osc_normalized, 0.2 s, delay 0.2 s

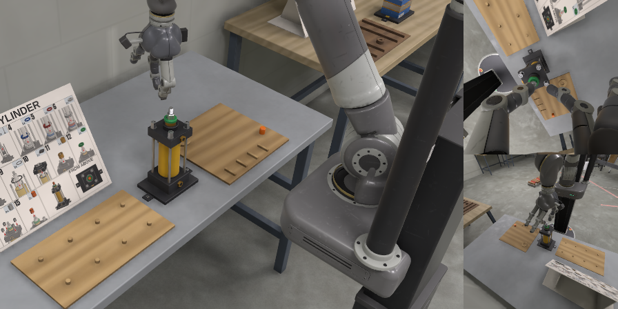R 618 44 313, 1 0 -100, 89 -46 1, 22, tips 0 -24 176, 30 125 157, 0 22 178, -30 124 157. Base. Camera -253 967 1101, 44 -65 -62, -78 -62 10

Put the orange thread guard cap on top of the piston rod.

[-0.040, -0.231, -0.127, -0.001, -0.011, 0.219, 0.68, 0.000, 0.000, 0.000, 0.000, 0.000, 0.000, 0.000, 0.007, 0.000, 0.000, 0.000, 0.000, 0.000, 0.000, 0.000]
